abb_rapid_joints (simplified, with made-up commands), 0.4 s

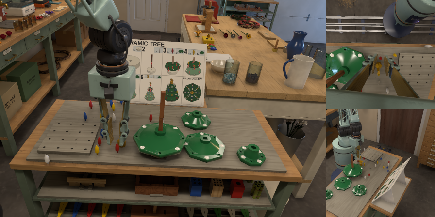R joints 37 8 137 -1 35 151, 377 -268 88, -1 -1 -100, 12 99 -1, 28. Torso joints 5. Camera -282 -390 613, 85 -3 -52, 0 -100 6
MoveAbsJ [37.0,8.2,137.5,-1.5,34.6,151.2], v10, fine, tool0;
g_MoveTo 27.7;
Set_torso [4.9];

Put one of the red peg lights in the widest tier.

MoveAbsJ [37.3,9.2,138.1,-0.4,32.9,149.9], v30, fine, tool0;
